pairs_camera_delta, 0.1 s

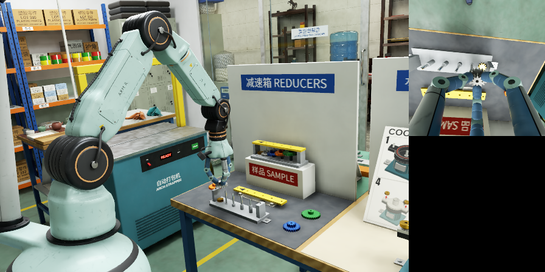R 58 153 1201, 8 96 25, -32 -21 92, 19, tips 0 -16 146, 15 9 146, -16 10 147. Base. Camera 553, -9 -96 -25

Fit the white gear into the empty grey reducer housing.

position x=+10 y=+4 z=-7 rotation rx=-0.2 ry=+0.1 rz=-0.2 grip=-15 thumb thumb_x=+0 thumb_y=+3 thumb_z=-2 index index_x=-3 index_y=-1 index_z=-2 middle middle_x=+5 middle_y=-4 middle_z=-2 | base forward=+0 left=+0 turn_left=+0.0
